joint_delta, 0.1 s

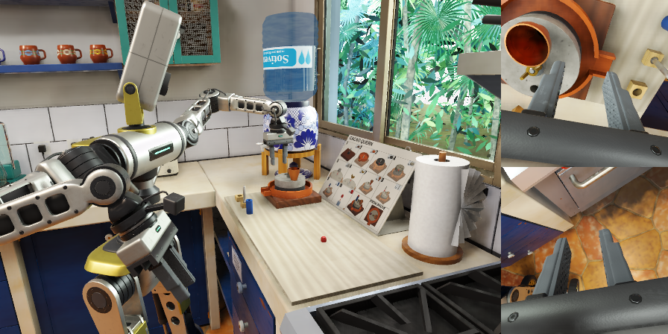R joints 132 104 -118 135 -97 77 19, 358 -352 196, 49 13 -87, 25 -97 0, 31. L joints 20 110 -24 105 -73 82 -49, 324 495 193, 1 1 -100, -82 -58 -1, 40. Torso joints 487. Base. Camera 622 -776 531, -30 92 -27, 95 30 -4

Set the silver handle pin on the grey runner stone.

R500500500500500500500500 L571561398578527450509500 B500500500
